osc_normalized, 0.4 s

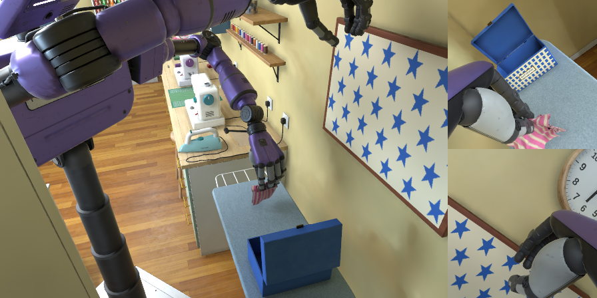R 790 508 1717, 37 37 -85, 60 60 53, 31, tips 26 54 218, 37 110 219, 7 110 219, -22 111 213, -48 114 191. L 529 527 1018, 12 -7 -99, -72 68 -14, 0, tips 25 -67 219, 37 -89 220, 7 -87 219, -22 -88 213, -48 -92 191. Camera 1003 -496 1944, -47 70 -54, 85 52 -6

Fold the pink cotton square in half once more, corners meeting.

[0.000, 0.000, 0.000, 0.000, 0.000, 0.000, 0.63, 0.000, 0.000, 0.000, 0.000, 0.000, 0.000, 0.000, 0.000, 0.000, 0.000, 0.000, 0.000, 0.000, 0.000, 0.000, 0.126, -0.112, 0.136, -0.080, -0.076, -0.005, 1.00, 0.000, 0.000, 0.000, 0.000, 0.000, 0.000, 0.000, 0.000, 0.000, 0.000, 0.000, 0.000, 0.000, 0.000, 0.000]
